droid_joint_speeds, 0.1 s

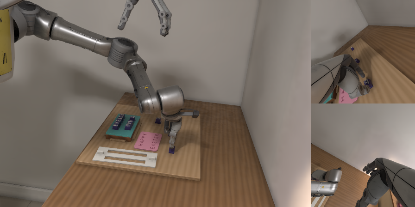R joints 104 40 -56 83 -108 98 -118, 630 5 1321, 0 0 -100, 100 0 0, 104, tips 9 -10 133, 25 112 135, 7 113 135, -11 113 131. L joints 70 31 -80 74 63 -108 153, 709 223 893, -1 0 -100, 11 -99 0, 14, tips 15 -29 134, 17 -73 136, 7 -47 81, -11 -43 71. Torso joints 774. Base. Camera 901 -884 1431, -22 92 -33, 96 27 9

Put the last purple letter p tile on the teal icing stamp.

[0.00, 0.00, 0.00, 0.00, 0.00, 0.00, 0.00, 0.00, 0.000, 0.000, 0.000, 0.000, 0.000, 0.000, 0.000, 0.000, 0.000, 0.000, 0.000, 0.000, -0.03, -0.04, -0.02, -0.07, -0.03, 0.04, -0.01, 0.87, 0.000, 0.000, 0.000, 0.000, 0.000, 0.000, 0.000, 0.000, 0.000, 0.000, 0.000, 0.000, 0.001, 0.000, 0.000, 0.00]
